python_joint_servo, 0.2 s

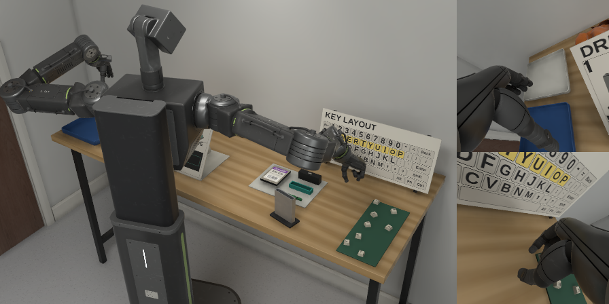R joints 87 122 -113 119 38 -56 84, 247 -597 71, -1 1 -100, 42 -91 -1, 16, tips 13 19 104, 13 60 106, 5 37 62, -8 34 55, -18 33 50. L joints 122 99 -102 133 74 -81 44, 396 382 276, 0 0 -100, -98 -18 0, 81, tips 13 10 103, 18 -89 104, 3 -90 105, -11 -90 102, -24 -88 86. Torso joints 714. Base. Camera -1190 -652 1096, 79 27 -54, 30 -95 -5
right.servo_j([1.511, 2.125, -1.976, 2.080, 0.665, -0.982, 1.472])
right.gripper.move(0.016)
right.move_thumb(0.013, 0.019, 0.104)
right.move_index(0.013, 0.060, 0.106)
right.move_middle(0.005, 0.037, 0.062)
right.move_ring(-0.008, 0.034, 0.055)
right.move_little(-0.018, 0.033, 0.050)
left.servo_j([2.128, 1.720, -1.779, 2.317, 1.293, -1.414, 0.774])
left.gripper.move(0.081)
left.move_thumb(0.013, 0.010, 0.103)
left.move_index(0.018, -0.089, 0.104)
left.move_middle(0.003, -0.090, 0.105)
left.move_ring(-0.011, -0.090, 0.102)
left.move_little(-0.024, -0.088, 0.086)
torso.move(0.714)
base.move(0.000, 0.000, 0.000)

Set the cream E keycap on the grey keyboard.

right.servo_j([1.496, 2.151, -1.951, 1.837, 0.792, -0.845, 1.332])
right.gripper.move(0.017)
right.move_index(0.013, 0.059, 0.106)
right.move_middle(0.005, 0.037, 0.061)
right.move_ring(-0.008, 0.034, 0.054)
right.move_little(-0.018, 0.033, 0.049)
left.servo_j([2.128, 1.720, -1.779, 2.318, 1.291, -1.414, 0.775])
